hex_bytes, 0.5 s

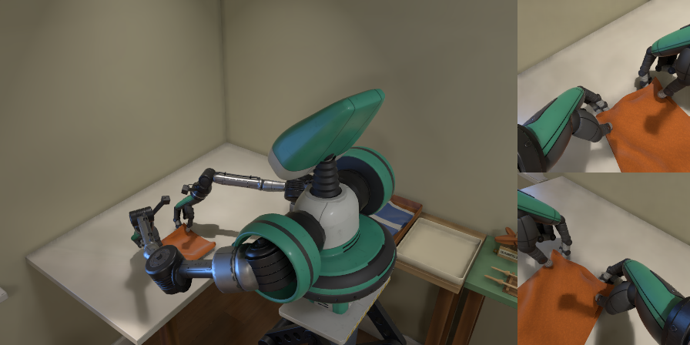R -275 1044 1342, 3 93 -37, -85 22 48, 14, tips 16 34 124, 23 64 125, 6 64 125, -10 40 61, -22 40 54. L -357 1044 1243, 37 93 7, 69 -22 -69, 17, tips 15 -32 124, 24 -64 126, 6 -64 125, -10 -41 61, -22 -41 55. Base. Camera 1072, 0 51 86, 100 0 0

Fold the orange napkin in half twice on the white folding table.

7FB8987CF8008008009F48007E28007FC8147FF80081680180180181C8067FA8227EF76A7C68008008009F77FF81B7FE7FF7F17F98007EF7FF8017FF82080080781F800800800
